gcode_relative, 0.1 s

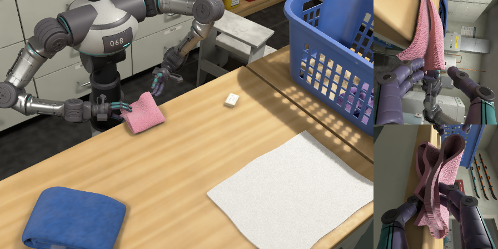R 277 -72 12, 53 85 -6, 3 6 100, 8, tips 0 -14 96, 8 6 98, -8 6 98. L 265 37 38, 50 -86 -10, 5 -9 99, 24, tips 0 18 96, 8 -18 97, -8 -18 97. Camera 1234 -649 1076, -53 46 -71, 61 79 5

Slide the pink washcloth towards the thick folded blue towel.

T1 G91 G1 X0.0 Y0.0 Z0.0 A0.0 B0.0 C0.0 S0.0
T2 G91 G1 X0.1 Y-0.1 Z0.5 A0.0 B0.0 C0.0 S24.0
